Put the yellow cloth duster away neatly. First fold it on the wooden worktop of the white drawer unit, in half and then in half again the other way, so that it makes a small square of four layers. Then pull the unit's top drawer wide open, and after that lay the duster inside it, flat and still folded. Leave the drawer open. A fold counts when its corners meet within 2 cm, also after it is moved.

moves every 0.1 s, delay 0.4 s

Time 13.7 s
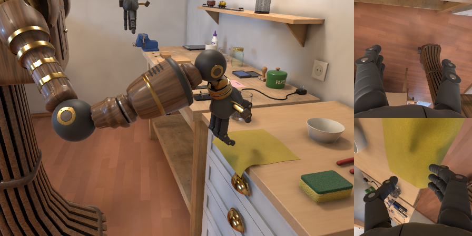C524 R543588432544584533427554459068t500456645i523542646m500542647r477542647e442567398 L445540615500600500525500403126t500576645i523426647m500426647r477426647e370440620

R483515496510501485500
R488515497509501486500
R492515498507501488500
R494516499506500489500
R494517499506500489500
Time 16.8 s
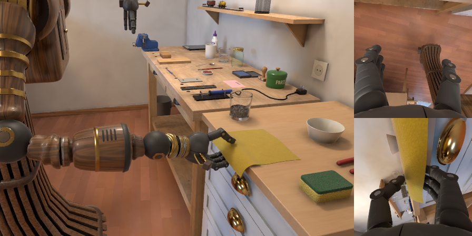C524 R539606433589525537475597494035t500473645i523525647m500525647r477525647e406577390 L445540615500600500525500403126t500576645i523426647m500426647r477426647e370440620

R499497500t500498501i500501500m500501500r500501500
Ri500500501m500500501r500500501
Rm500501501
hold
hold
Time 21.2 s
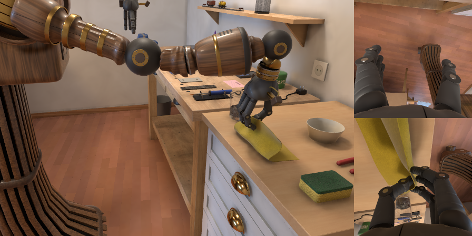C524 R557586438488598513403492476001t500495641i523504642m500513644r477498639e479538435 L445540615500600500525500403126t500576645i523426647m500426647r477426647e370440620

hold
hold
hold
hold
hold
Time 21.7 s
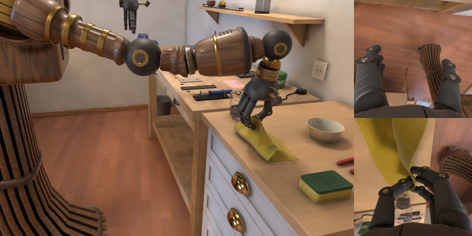C524 R557586438488599513403492476001t500495641i523504642m500513644r477498639e479538435 L445540615500600500525500403126t500576645i523426647m500426647r477426647e370440620

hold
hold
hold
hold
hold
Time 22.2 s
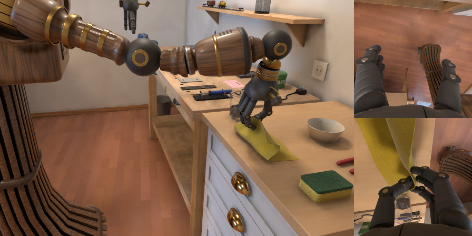C524 R557586438488599513403492476001t500495641i523504642m500513644r477498639e479538435 L445540615500600500525500403126t500576645i523426647m500426647r477426647e370440620

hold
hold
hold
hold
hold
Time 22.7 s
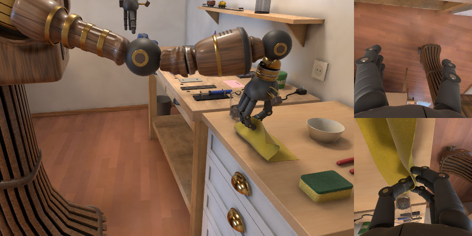C524 R557586438488599513403492476001t500495641i523504642m500513644r477498639e479538435 L445540615500600500525500403126t500576645i523426647m500426647r477426647e370440620

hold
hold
R502501501501493499500
R504502502502487497500
R507503503502485495500
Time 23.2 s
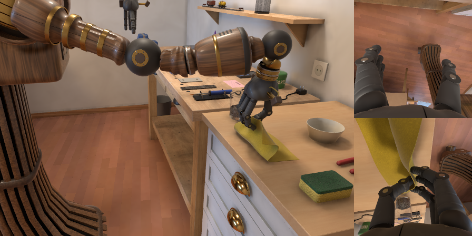C524 R557586438488599513403492476001t500495641i523504642m500513644r477498639e479538435 L445540615500600500525500403126t500576645i523426647m500426647r477426647e370440620

R509505504502485493500
R510505504502485493500
R510506504502485493500
R508504503501490495500
R505503502501495497500
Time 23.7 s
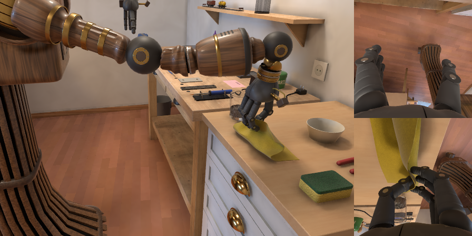C524 R560587439491599513409498458001t500495641i523504642m500513644r477498639e479537436 L445540615500600500525500403126t500576645i523426647m500426647r477426647e370440620

hold
R500500500500500499500
hold
hold
hold
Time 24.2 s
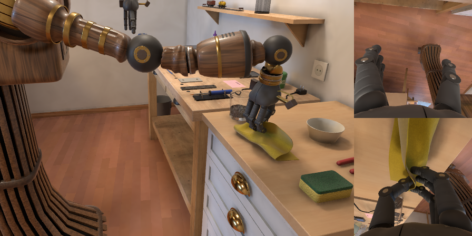C524 R564590441498599515419507441001t500495641i523504642m500513644r477498639e480536437 L445540615500600500525500403126t500576645i523426647m500426647r477426647e370440620

hold
hold
hold
hold
hold
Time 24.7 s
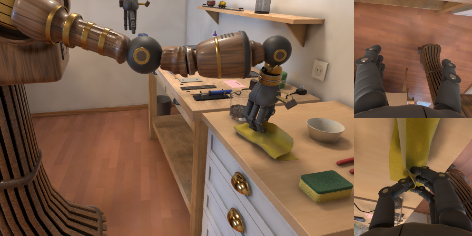C524 R564590441498599515419507442001t500495641i523504642m500513644r477498639e479537436 L445540615500600500525500403126t500576645i523426647m500426647r477426647e370440620

hold
hold
hold
R501501500
R502503501500500499500
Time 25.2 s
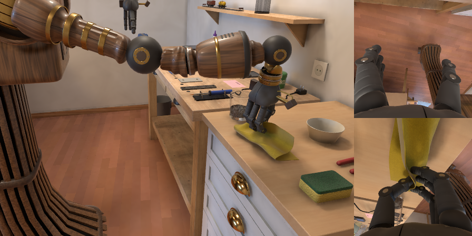C524 R564590441498599515419507442001t500495641i523504642m500513644r477498639e479537436 L445540615500600500525500403126t500576645i523426647m500426647r477426647e370440620

R503505501500500498500
R504507501501500497500
R505507501501500497500
R505507501501500497500
R504504501501500497500
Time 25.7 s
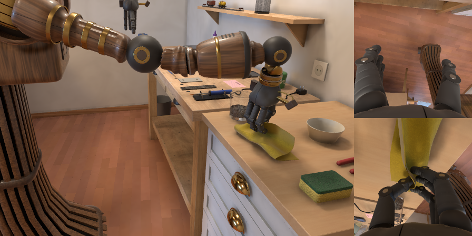C524 R565591441499599515419508442001t500495641i523504642m500513644r477498639e480536437 L445540615500600500525500403126t500576645i523426647m500426647r477426647e370440620

R502503501
R501501500500500499500
hold
hold
hold
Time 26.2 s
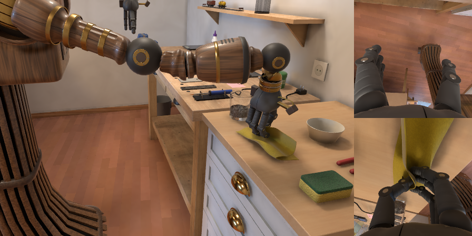C524 R567594442504599517420513442001t500495641i523504642m500513644r477498639e479538436 L445540615500600500525500403126t500576645i523426647m500426647r477426647e370440620

hold
hold
R499500500500504501500
R499499500500508502500
R498499500500510503500
R497499499500510503500
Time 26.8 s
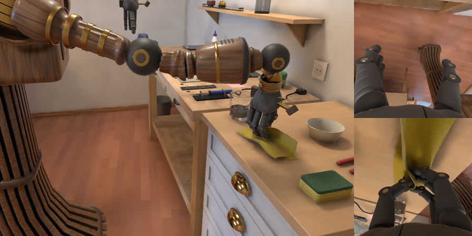C524 R567595442505599517420514442001t500495641i523504642m500513644r477498639e479538436 L445540615500600500525500403126t500576645i523426647m500426647r477426647e370440620

R497499499500510503500
R497499499500510503500
R498499499500510503500
R498500499500509502500
R499499500500506501500
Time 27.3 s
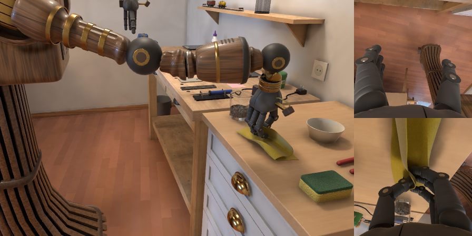C524 R566595442503599516411510455001t500495641i523504642m500513644r477498639e479538437 L445540615500600500525500403126t500576645i523426647m500426647r477426647e370440620

hold
hold
hold
hold
hold
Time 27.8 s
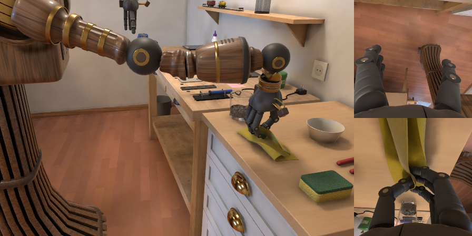C524 R566594441501599516405506469001t500495641i523504642m500513644r477498639e479538437 L445540615500600500525500403126t500576645i523426647m500426647r477426647e370440620

hold
hold
hold
hold
hold
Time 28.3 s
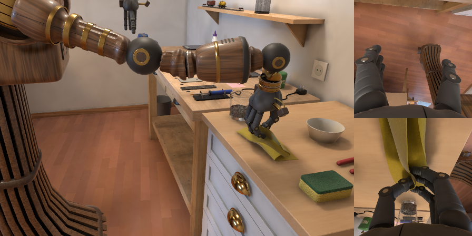C524 R566594441501599516405506469001t500495641i523504642m500513644r477498639e479538437 L445540615500600500525500403126t500576645i523426647m500426647r477426647e370440620

R498498499500500501500
R495495499500500502500
R493492498499500503500
R490491498499500504500
R488489498499500505500
R486489497499500504500
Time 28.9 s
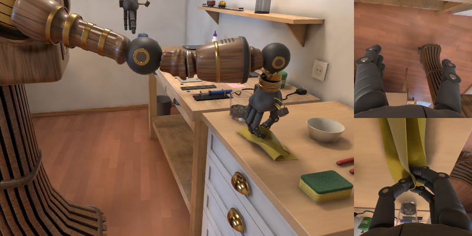C524 R565594441501599516405506469001t500495641i523504642m500513644r477498639e479537437 L445540615500600500525500403126t500576645i523426647m500426647r477426647e370440620

R486490496
R487493497500500501500
R490495497
R494496498
hold
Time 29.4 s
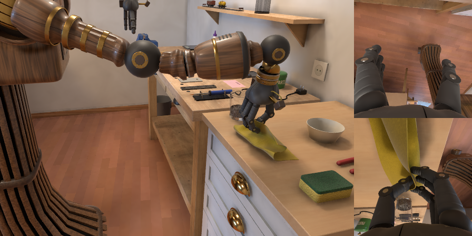C524 R560589440494599514405499469001t500495641i523504642m500513644r477498639e478541435 L445540615500600500525500403126t500576645i523426647m500426647r477426647e370440620

R499499500
hold
hold
hold
hold
